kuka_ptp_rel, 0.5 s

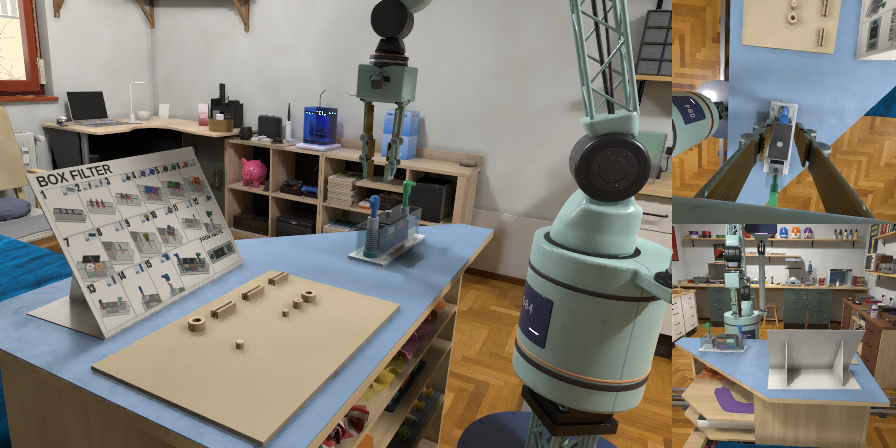R joints 26 12 132 1 36 -79, 478 -208 234, 1 1 -100, 79 -61 0, 42. Torso joints 31. Base. Camera 751 1013 465, -14 -95 -29, -99 13 6

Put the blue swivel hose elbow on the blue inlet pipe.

PTP_REL {A1 4.60, A2 -4.67, A3 -3.70, A4 -0.22, A5 8.43, A6 -4.33}
